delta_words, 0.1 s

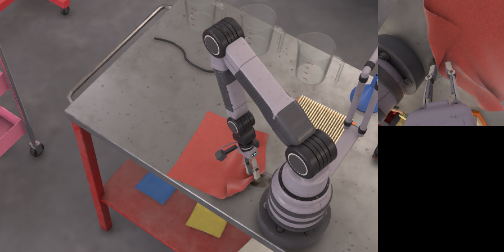R 181 1624 955, 22 94 -26, -61 34 71, 20. Camera 1656, 0 82 57, 100 1 0

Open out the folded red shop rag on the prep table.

R left 17 up 27 away 11 tipaway 3 tipleft 3 close 6
